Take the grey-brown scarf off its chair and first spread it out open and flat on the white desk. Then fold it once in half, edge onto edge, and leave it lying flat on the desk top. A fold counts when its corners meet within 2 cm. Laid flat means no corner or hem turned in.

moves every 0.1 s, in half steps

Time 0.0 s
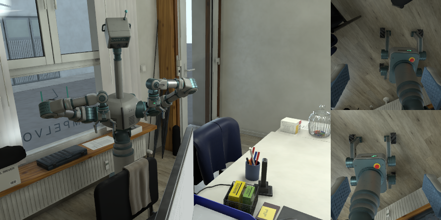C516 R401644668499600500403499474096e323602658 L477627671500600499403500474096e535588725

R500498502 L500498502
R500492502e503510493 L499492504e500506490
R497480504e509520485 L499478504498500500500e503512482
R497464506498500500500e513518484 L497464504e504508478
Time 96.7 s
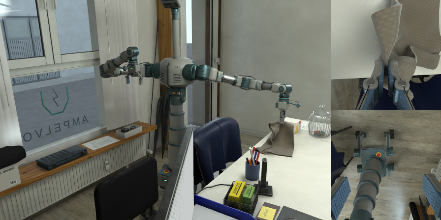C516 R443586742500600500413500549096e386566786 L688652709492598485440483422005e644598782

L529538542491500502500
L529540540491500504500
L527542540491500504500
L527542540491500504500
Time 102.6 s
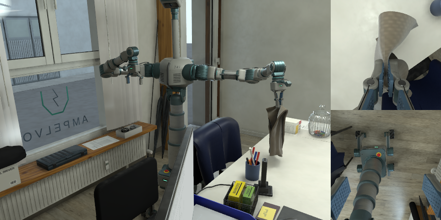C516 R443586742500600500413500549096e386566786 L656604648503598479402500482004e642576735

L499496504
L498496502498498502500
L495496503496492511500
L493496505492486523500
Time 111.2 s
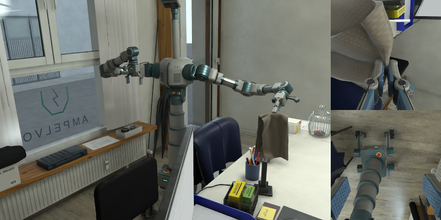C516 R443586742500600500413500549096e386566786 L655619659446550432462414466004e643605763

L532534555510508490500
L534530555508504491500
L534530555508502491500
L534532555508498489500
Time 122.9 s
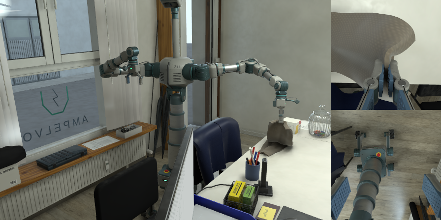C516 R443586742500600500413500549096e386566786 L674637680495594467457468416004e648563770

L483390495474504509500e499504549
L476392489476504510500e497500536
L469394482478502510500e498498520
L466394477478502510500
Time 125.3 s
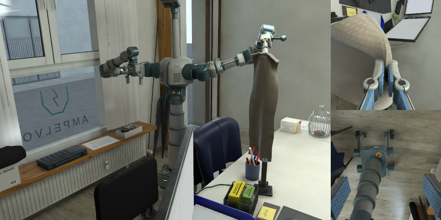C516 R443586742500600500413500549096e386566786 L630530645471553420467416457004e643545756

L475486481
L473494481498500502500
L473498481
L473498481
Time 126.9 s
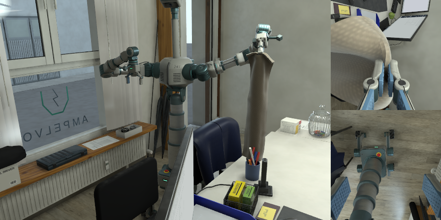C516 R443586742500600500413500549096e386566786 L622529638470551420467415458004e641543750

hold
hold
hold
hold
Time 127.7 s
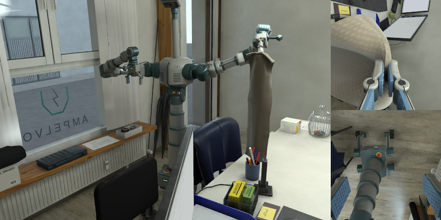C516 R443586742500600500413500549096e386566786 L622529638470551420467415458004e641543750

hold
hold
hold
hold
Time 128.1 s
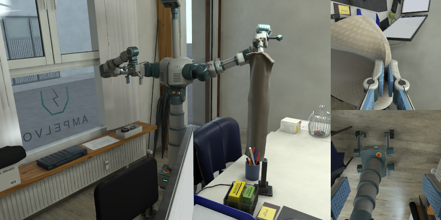C516 R443586742500600500413500549096e386566786 L622529638470551420467415458004e641543750

hold
hold
hold
hold
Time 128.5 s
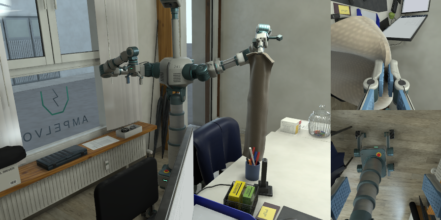C516 R443586742500600500413500549096e386566786 L622529638470551420467415458004e641543750

hold
hold
hold
hold
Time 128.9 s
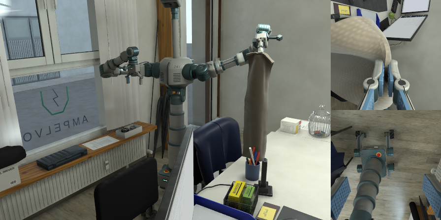C516 R443586742500600500413500549096e386566786 L622529638470551420467415458004e641543750

hold
hold
hold
hold
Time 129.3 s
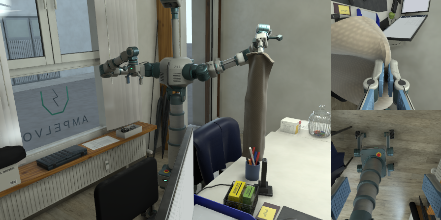C516 R443586742500600500413500549096e386566786 L622529638470551420467415458004e641543750

hold
hold
hold
hold
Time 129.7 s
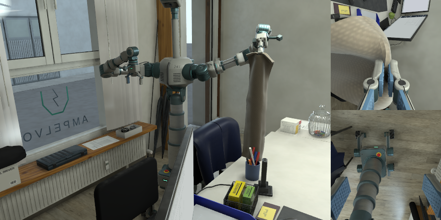C516 R443586742500600500413500549096e386566786 L622529638470551420467415458004e641543750

hold
hold
hold
hold
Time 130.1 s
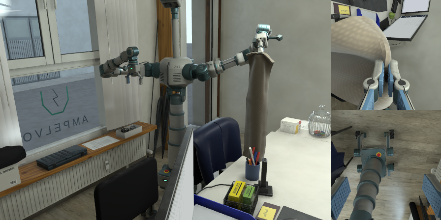C516 R443586742500600500413500549096e386566786 L622529638470551420467415458004e641543750

hold
hold
hold
hold
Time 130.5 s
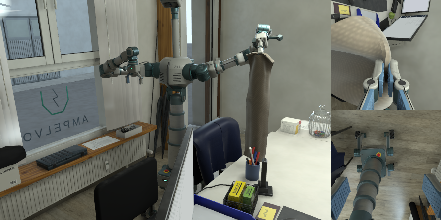C516 R443586742500600500413500549096e386566786 L622529638470551420467415458004e641543750

hold
hold
hold
hold
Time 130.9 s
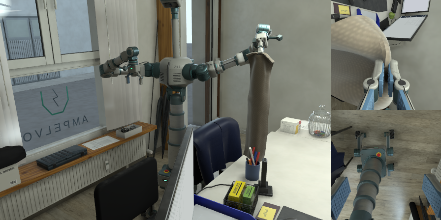C516 R443586742500600500413500549096e386566786 L622529638470551420467415458004e641543750

hold
hold
hold
hold
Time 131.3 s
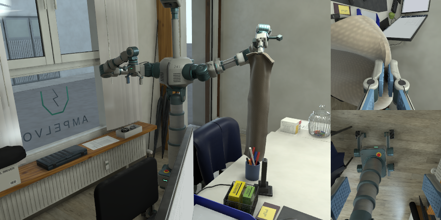C516 R443586742500600500413500549096e386566786 L622529638470551420467415458004e641543750

hold
hold
hold
hold
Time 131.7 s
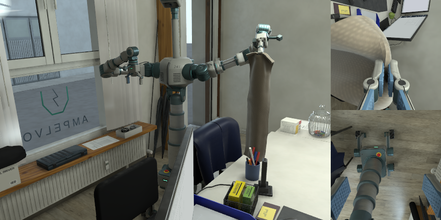C516 R443586742500600500413500549096e386566786 L622529638470551420467415458004e641543750

hold
hold
L524492535510502492500
L548490568519506483500
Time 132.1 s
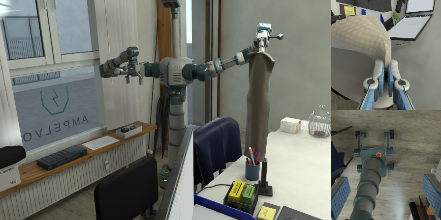C516 R443586741500600501413500549096e386566786 L626529642472557423464419454004e641543751

L559486584524506480500e493466527
L559486584526506479500e488458522
L558486582526506479500e485458515
L557490578528506479500e482460511
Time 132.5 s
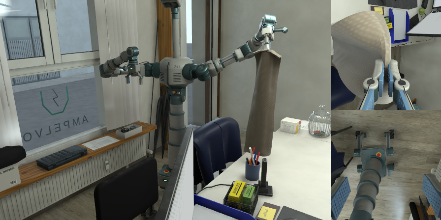C516 R443586742500600500413500549096e386566786 L639527660478573435450435443004e640536757

L558490578529506477500
L558488580527506477500
L560488583528506479500
L560488583528506479500
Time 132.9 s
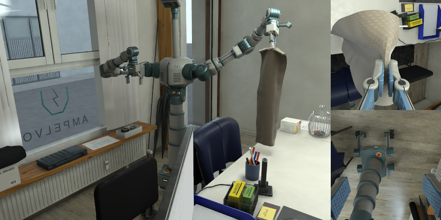C516 R443585742500600500413500549096e386566786 L652526676487587452439455435004e636529760

L560488581529506477500
L560488581529506475500
L560490581527504475500e480466506
L560492579527504477500
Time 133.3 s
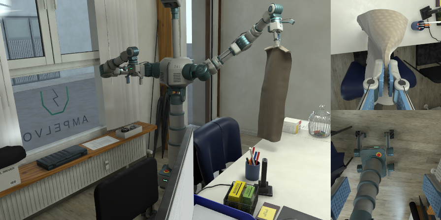C516 R443585742500600500413500549096e386566786 L665525692501595470431479431004e632523762

L559492576525506476500
L560494572525506476500
L560498570525504476500
L560498570525504476500
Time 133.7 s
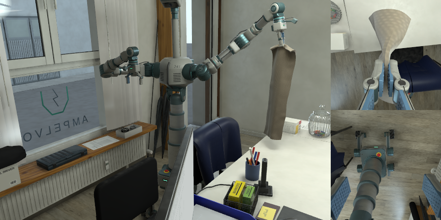C516 R443586742500600500413500549096e386566786 L678525707516598486426502432004e631520765

L560498570523504474500
L560498570523504474500
L560498572523506474500e497494526
L560498570523506474500e497494528
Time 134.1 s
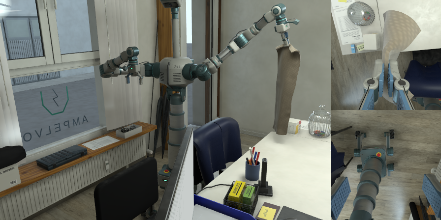C516 R443586742500600500413500549096e386566786 L692526722533594501426526438004e630519770

L560496570523504474500
L558498568523504476500
L552498561521504477500
L541500551518504481500
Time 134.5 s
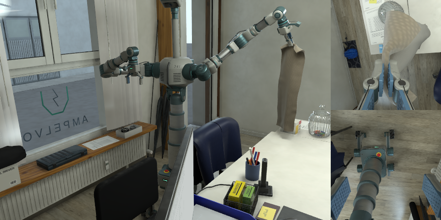C516 R443585742500600500413500549096e386566786 L703526735548587513430547445004e630520776

L531500540515502485500
L523500531510502488500
L518504526510500488500
L516508525510500488500
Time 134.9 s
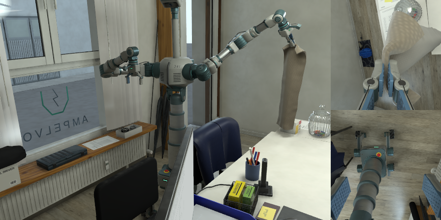C516 R443586742500600500413500549096e386566786 L709528740555581520435557450004e631521781

L516510525508500487500
L514510523508500487500
L507504516506500491500
hold
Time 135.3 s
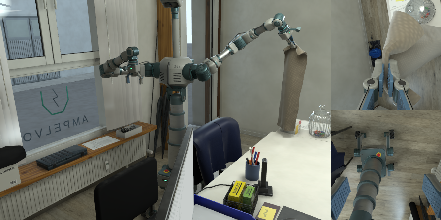C516 R443585742500600500413500549096e386566786 L711530744561576524439564453004e631523786

hold
hold
L499498504
L501500506
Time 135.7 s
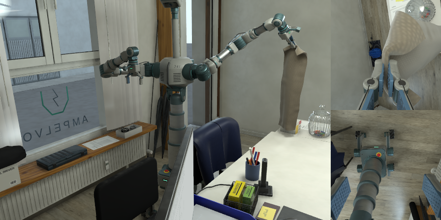C516 R443586742500600500413500549096e386566786 L711530744561576524439564453004e631523786

L504506513502498498500
L505510517502496498500e509514504
L505512517500494500500
L505514515500494500500
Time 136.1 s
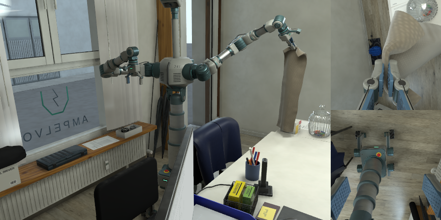C516 R443586742500600500413500549096e386566786 L712533746560576526440564452004e632525787

L504520513500494498500
L499524508
L492528499
L487528492
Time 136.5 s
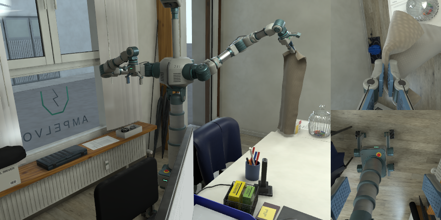C516 R443585742500600500413500549096e386566786 L712539746560575528442565451004e633528790

L483524483
L478520477
L476516475500498500500
L476516475
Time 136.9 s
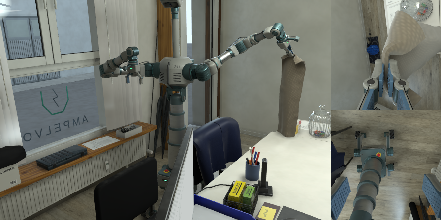C516 R443586742500600500413500549096e386566786 L707544741560575528442565450004e634530790

L478516477
L475518473
L465524461498498502500
L455532449
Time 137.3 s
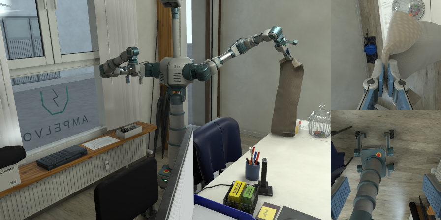C516 R443585742500600500413500549096e386566786 L701550732559576528442564449004e636531788

L450536442498498502500
L450536442497498504500
L453536446497498504500
L453538446495500503500
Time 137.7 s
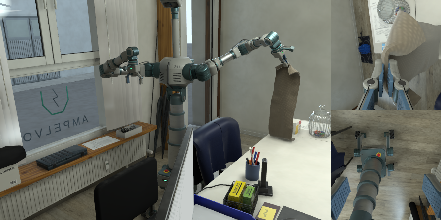C516 R443586742500600500413500549096e386566786 L690558719558577527441562448004e638533781

L453540446495498503500
L453540446495498503500e505504460
L453542446495498505500e499494461
L455542449495498505500e495486460
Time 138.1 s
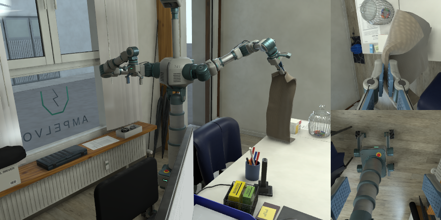C516 R443586742500600500413500549096e386566786 L680568706555580525440559445004e639534773

L455542449493498505500e496488458
L455542449493500505500e498498457
L455544449493500505500e494496454
L457548449493498505500e497500453
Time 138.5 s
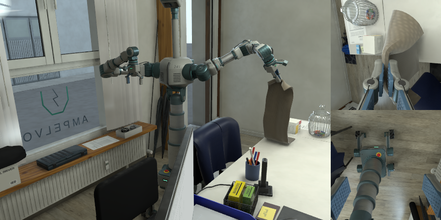C516 R443586742500600500413500549096e386566786 L671578694553582523439555443004e638532764

L458550451493498503500
L460552454493498503500
L460554456493498503500
L461556456493498505500
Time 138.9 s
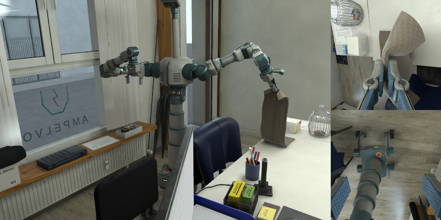C516 R443586742500600500413500549096e386566786 L662591684550584520439551440004e639536754

L461556456
L461556456493498503500
L461556456493498503500
L461556456493500503500
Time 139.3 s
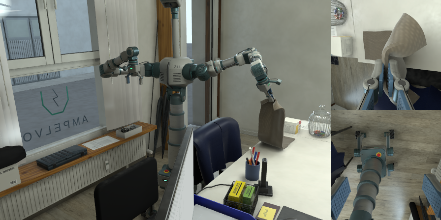C516 R443586742500600500413500549096e386566786 L653604673548586518438548437004e640543743

L461556458493500503500
L463558458493498503500
L465560459493498503500
L465562461493498503500
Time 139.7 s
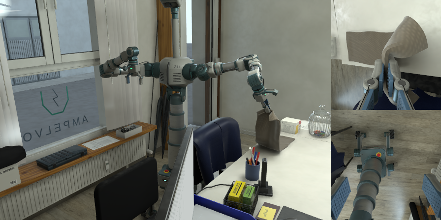C516 R443586742500600500413500549096e386566786 L645618663546587516438544435004e639553733

L466564463493498503500
L468564463493498503500
L468564463491498502500
L468566465491500502500
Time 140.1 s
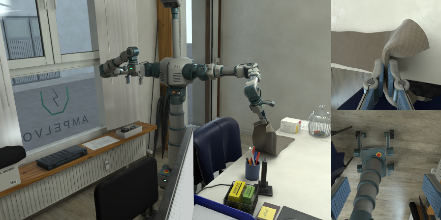C516 R443586742500600500413500549096e386566786 L638633654544589513439540432004e636566724

L468566465491500502500
L468566465493498503500
L470566466493498505500
L471562468491498504500
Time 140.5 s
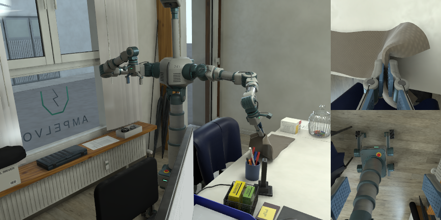C516 R443586742500600500413500549096e386566786 L632648646541590510439536430004e631579717

L476554475
L481546480493500503500
L485542485491500502500
L486544487491498502500
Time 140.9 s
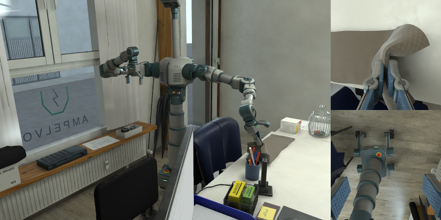C516 R443586742500600500413500549096e386566786 L628660641540591506439532428004e627588714

L486546487493498503500
L487544485493498503500
L487544485493498505500
L486544487493498505500
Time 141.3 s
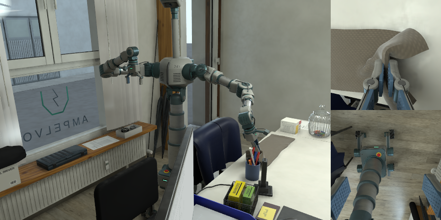C516 R443586742500600500413500549096e386566786 L625671638537593504439527425004e623595711

L488546488493500503500
L488546488493500503500
L488546490491498504500
L489540492
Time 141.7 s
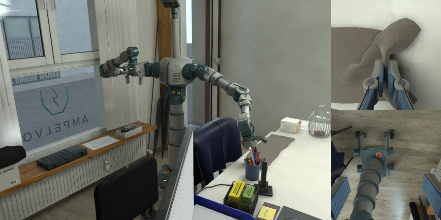C516 R443586742500600500413500549096e386566786 L623682635535594500440523424004e618602710

L494520497495500503500
hold
hold
hold
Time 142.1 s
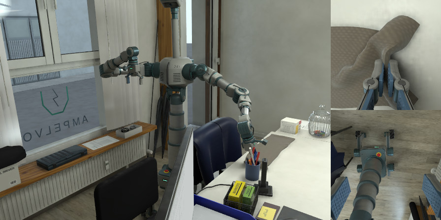C516 R443586742500600500413500549096e386566786 L622684634534594499439521424004e617604709

hold
hold
L500496502
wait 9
L502478511495498505500e519478508
L505460519494498511500
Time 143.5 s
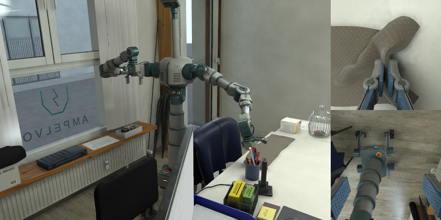C516 R443586741500600500413500549096e386566786 L623681635533595497439519423004e618602710

L508452524493498515500
L506452523493498517500
L506452522493498515500
L506454523493500515500
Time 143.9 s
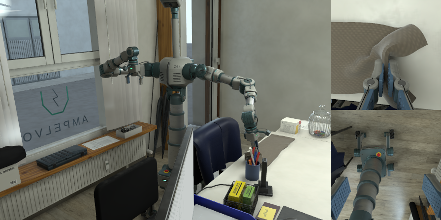C516 R443586742500600500413500549096e386566786 L624672639523597493439508422004e628590716

L507456526493500517500
L511458529490500519500
L515462537488500520500
L522466547483500523500
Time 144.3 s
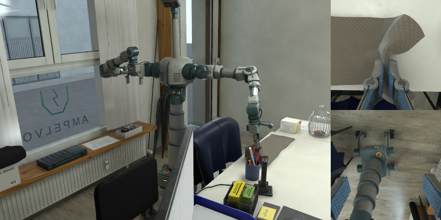C516 R443586742500600500413500549096e386566786 L627664646510598485438494422004e635572722

L527470552481500527500
L531472553481500527500
L535474553479502527500
L537478554479502525500
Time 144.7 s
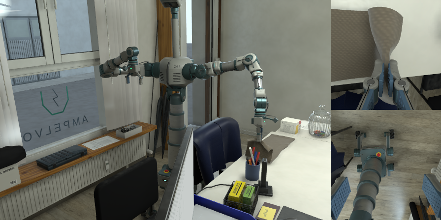C516 R443586742500600500413500549096e386566786 L634659657491595470441471425004e637552730

L537480554479500523500
L537482554482500521500
L538486556483502517500e535526586
L538488556485502515500e533538596
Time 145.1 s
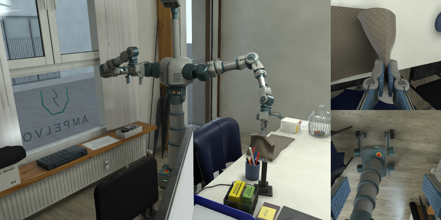C516 R443586742500600500413500549096e386566786 L643656668479588458445453430004e644552747

L538490556485502513500e530554599
L538492556487502514500e522560598
L538494556488502512500e514562590
L538494556488502512500e505556580
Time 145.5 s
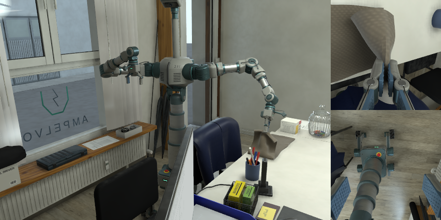C516 R443586742500600500413500549096e386566786 L652656680470581450449442436004e648564769

L539492554488502512500e500562575
L539492554488502512500e495564570
L541494554488500510500e491550557
L541494554490500508500
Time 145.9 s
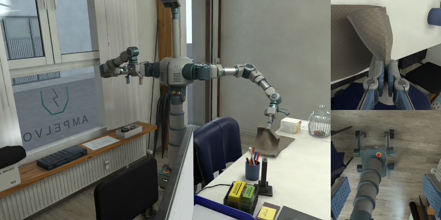C516 R443586742500600500413500549096e386566786 L661655692464574443454433442004e647575785

L539494552493500505500
L538496548495500503500
L538496546495502503500
L538496546
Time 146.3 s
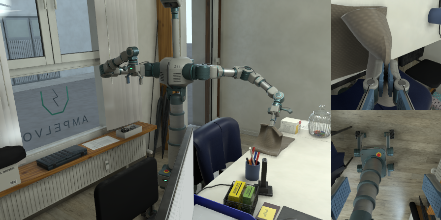C516 R443586742500600500413500549096e386566786 L669655702462571441455430445004e646580791

L540498548498500502500
L540498548
L538498548498500502500
L538496548
